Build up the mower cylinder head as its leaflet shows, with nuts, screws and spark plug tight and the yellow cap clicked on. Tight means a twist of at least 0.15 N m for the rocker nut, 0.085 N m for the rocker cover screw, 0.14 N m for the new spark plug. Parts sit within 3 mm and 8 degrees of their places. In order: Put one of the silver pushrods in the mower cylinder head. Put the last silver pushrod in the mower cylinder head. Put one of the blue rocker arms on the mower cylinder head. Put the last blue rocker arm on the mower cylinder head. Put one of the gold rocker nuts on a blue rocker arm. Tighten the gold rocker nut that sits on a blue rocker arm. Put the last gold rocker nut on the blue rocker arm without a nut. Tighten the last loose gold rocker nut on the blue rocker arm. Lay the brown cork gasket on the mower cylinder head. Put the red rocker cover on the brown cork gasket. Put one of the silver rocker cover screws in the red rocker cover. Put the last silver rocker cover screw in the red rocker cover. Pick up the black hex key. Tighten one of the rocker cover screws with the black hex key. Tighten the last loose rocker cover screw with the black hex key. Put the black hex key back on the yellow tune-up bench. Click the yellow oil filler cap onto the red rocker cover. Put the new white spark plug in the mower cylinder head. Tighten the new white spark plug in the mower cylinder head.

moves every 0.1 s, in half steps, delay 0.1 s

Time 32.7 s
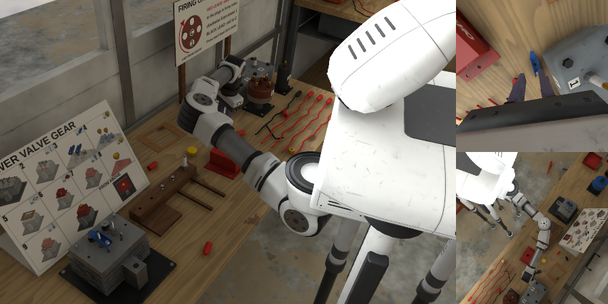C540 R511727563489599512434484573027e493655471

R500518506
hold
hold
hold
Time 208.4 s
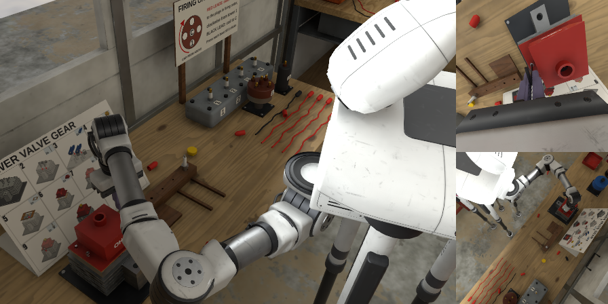C540 R446695423500600500433500426004e489656346

R500480500500408500500
R500482500500392500500e514454501
R500484498500388500500
R500488498500388500500
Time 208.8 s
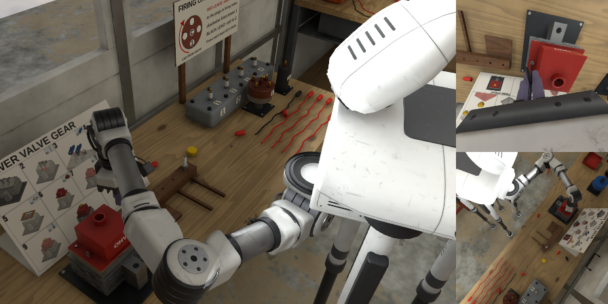C540 R446691423500600500501500400004e492647346

R500492500502388500500
R500496500502388500500
R500498500500388500500
R500500500500388500500e504488502
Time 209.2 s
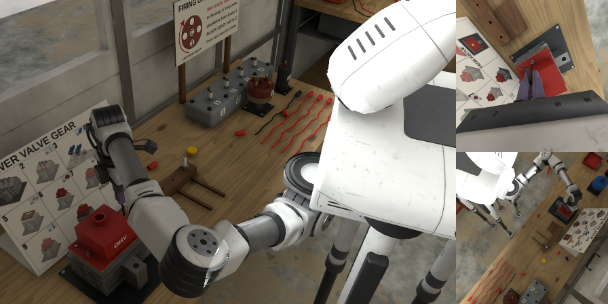C540 R446690423499600500575500434004e495639347

R500500500500388500500e500502498
R500500500502388500500e498506498
R500500500500388500500e500500500
R500500500500388500500e498504500
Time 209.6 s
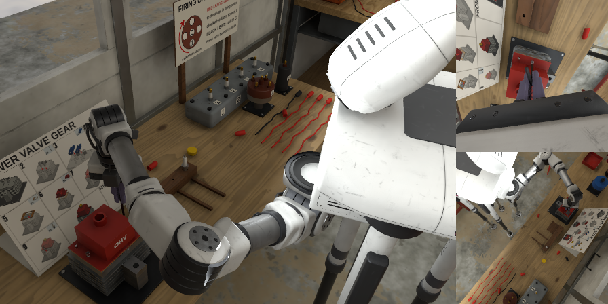C540 R446690423500600500599500513004e495639347

R500500500500388500500
R500500500500388500500e500502498
R502500500500388500500e500502500
R500502502500388500500e496508500
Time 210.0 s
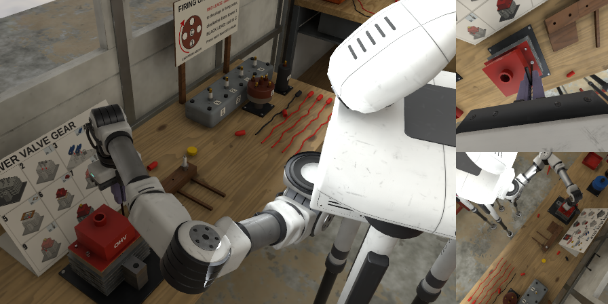C540 R446690423500600500557500582004e495639347

R500500500500388500500e500498500
R500500500500388500500e498506498
R502500500500396500500e500500500
R500500500500434500500
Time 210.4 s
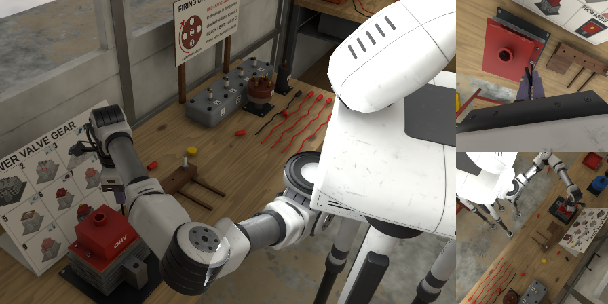C540 R446690423500600500479500598004e494640347

hold
R500500500500496500500
hold
hold
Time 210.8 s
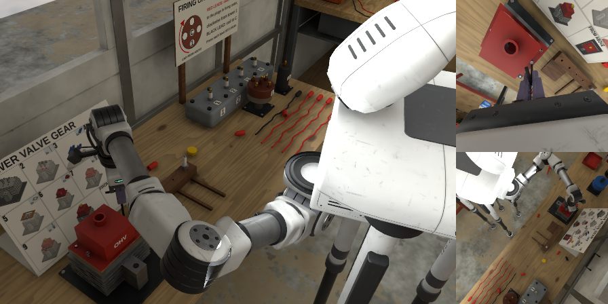C540 R446690423500600500468500595004e495639347

R500512500
R502522500
R502522502
R500516500
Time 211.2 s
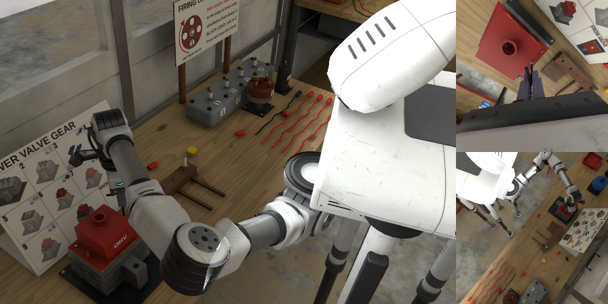C540 R446693423500600500468500595004e494640347

R500508500
R500504500
R500504500
R500504500
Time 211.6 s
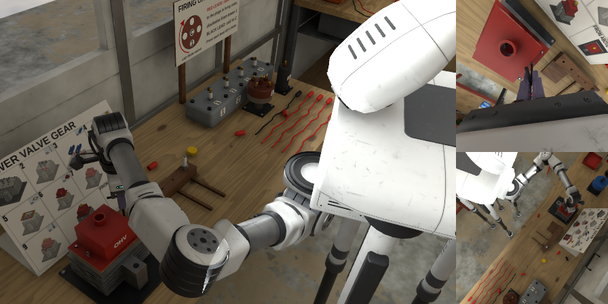C540 R446695423500600500468500595004e494641347

R500506500
R500506500
R500506500
hold
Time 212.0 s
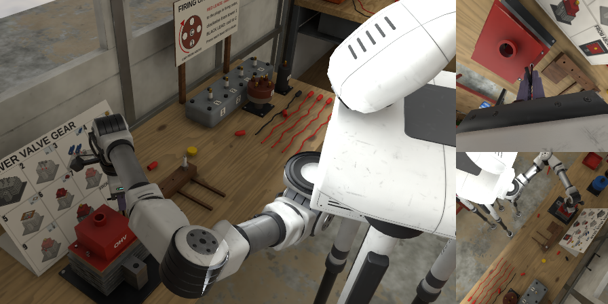C540 R446696423500600500468500595004e494641346

hold
R500502500500522500500
R498502500500550500500
R498502500500578500500
R498502500500598500500
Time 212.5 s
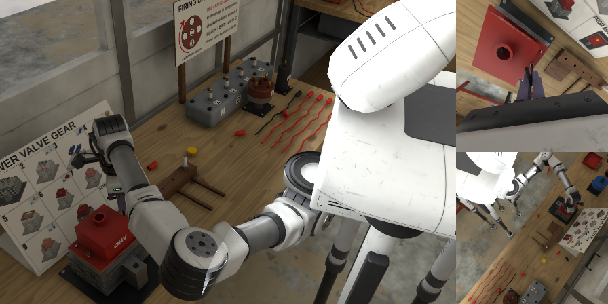C540 R446696423500600499502501600004e493644346

R498502500500606500500
R498502502502608500500
R498502502502610500500
R498502502502610500500
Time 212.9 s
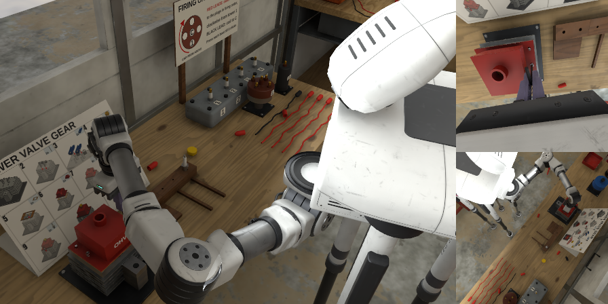C540 R446696423501600499573500568004e491651346

R498502502502608502500e498510500
R498504502502608502500e502500498
R498504502502610500500
R498504502502610500500e500500500
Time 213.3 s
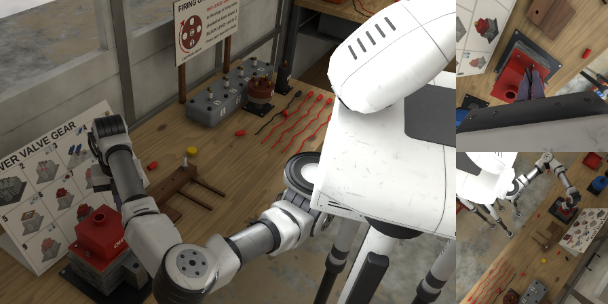C540 R446696423500600499600500505004e490653346

R498504502502610500500
R500504502502610500500e498514498
R498502502500610500500e502494500
R498502502500608500500e502492500
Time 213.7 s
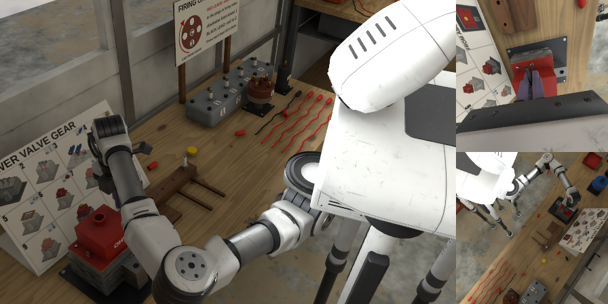C540 R446696423500600500572500430004e490652346

R500502502502608500500
R500502502502608500500e502498498
R500502502500608500500
R502502502500608502500e496512502
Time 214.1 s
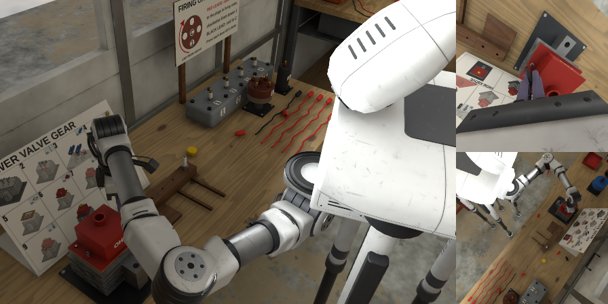C540 R446696423500600500499500400004e490652346

R500502500500610500500
R500502500502602498500
R500502500502562500500
R500502502500522500500
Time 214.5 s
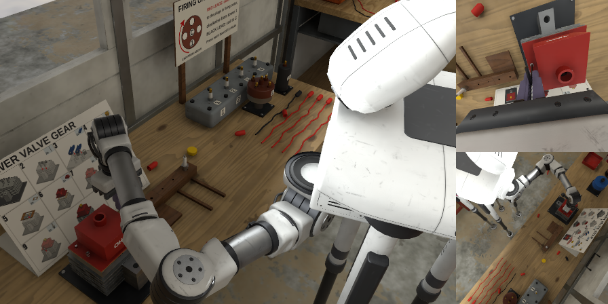C540 R446696423500600501429501430004e489657346

hold
R500502500500500500500
hold
R500494500500494500500
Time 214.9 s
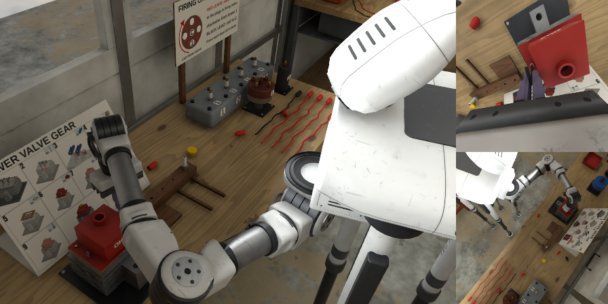C540 R446696423500600500428500431004e489657346

R500486500500482500500
R500478500500444500500
R500480500500408500500
R500482500500392500500
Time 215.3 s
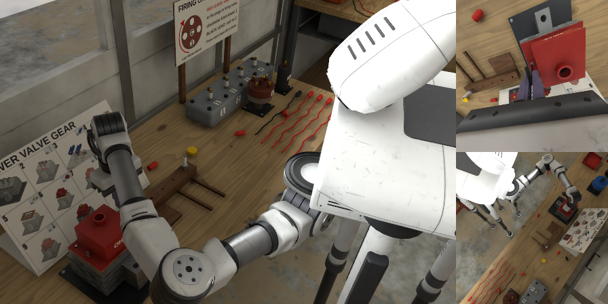C540 R446693423500600500451500413004e490652346

R500484498500388500500e514454503
R500488498500388500500
R500492500500388500500
R500496500500388500500
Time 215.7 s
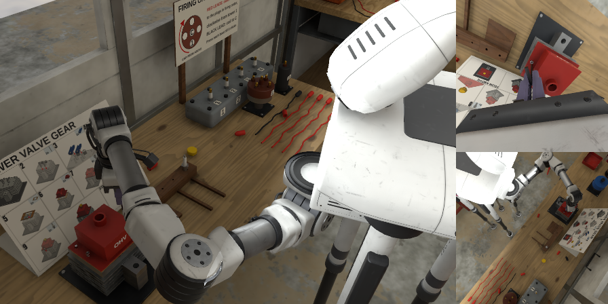C540 R446690423500600500532500405004e493643347

R500498500500388500500
R500500500500388500500e506490498
R500500500502388500500
R500500500500388500500e500504498
